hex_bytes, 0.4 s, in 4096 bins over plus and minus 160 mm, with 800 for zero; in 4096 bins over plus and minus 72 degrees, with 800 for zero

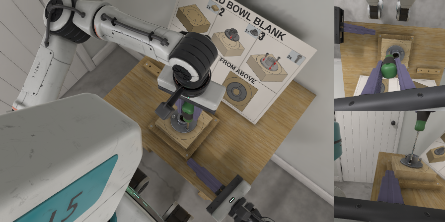R 36 790 115, -68 17 71, 72 0 70, 0. L 26 622 221, 1 100 0, -88 0 47, 31. Base. Camera 1641, -5 94 34, 100 5 0

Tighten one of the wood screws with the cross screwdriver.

800800800800800800FFF8008018008077FF880FFF800800800
